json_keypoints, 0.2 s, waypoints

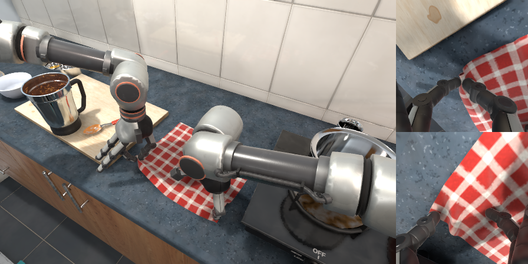R 512 -46 879, -2 -1 -100, 75 66 -2, 66, tips 0 -42 145, 23 97 134, 0 42 147, -23 97 134. L 517 192 900, -7 5 -100, 79 -60 -9, 1, tips 0 10 144, 23 -99 132, 0 -9 147, -23 -101 130. Camera 215 -164 1418, 63 35 -69, 49 -87 1
{"right": {"points": [514.4, -44.3, 999.0, 479.9, -74.4, 879.9, 544.5, -16.9, 878.1], "thumb": [0.0, -41.9, 145.3], "index": [23.0, 97.3, 133.8], "middle": [0.0, 42.3, 146.7], "ring": [-23.0, 97.3, 133.8]}, "left": {"points": [525.6, 185.9, 1019.1, 525.2, 185.9, 898.6, 508.6, 198.5, 900.5], "thumb": [0.0, 9.6, 144.3], "index": [23.0, -99.2, 132.3], "middle": [0.0, -8.9, 146.8], "ring": [-23.0, -101.5, 130.2]}}

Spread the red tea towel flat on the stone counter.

{"right": {"points": [513.5, -47.1, 998.0, 474.0, -83.0, 879.1, 548.8, -13.9, 877.0], "thumb": [0.0, -48.8, 144.9], "index": [23.0, 102.4, 128.7], "middle": [0.0, 50.7, 146.7], "ring": [-23.0, 102.4, 128.7]}, "left": {"points": [525.9, 186.0, 1018.9, 525.1, 186.3, 898.5, 509.2, 198.4, 900.3], "thumb": [0.0, 8.5, 143.6], "index": [23.0, -101.5, 130.2], "middle": [0.0, -8.6, 146.8], "ring": [-23.0, -100.9, 130.5]}}
